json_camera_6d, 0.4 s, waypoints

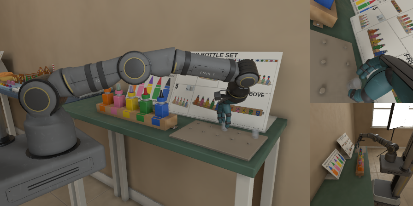R 245 69 787, 4 96 27, -6 -27 96, 34, tips 13 16 104, 20 62 105, 6 63 105. Base. Camera 329, -4 -96 -28
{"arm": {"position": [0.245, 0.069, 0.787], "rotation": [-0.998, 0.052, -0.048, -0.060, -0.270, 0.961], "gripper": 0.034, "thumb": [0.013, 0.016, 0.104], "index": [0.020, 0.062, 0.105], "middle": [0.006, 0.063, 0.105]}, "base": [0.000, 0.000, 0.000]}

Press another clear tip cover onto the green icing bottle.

{"arm": {"position": [0.247, 0.079, 0.790], "rotation": [-0.997, 0.054, -0.047, -0.060, -0.270, 0.961], "gripper": 0.021, "thumb": [0.013, 0.023, 0.105], "index": [0.020, 0.055, 0.105], "middle": [0.006, 0.056, 0.105]}, "base": [0.000, 0.000, 0.000]}
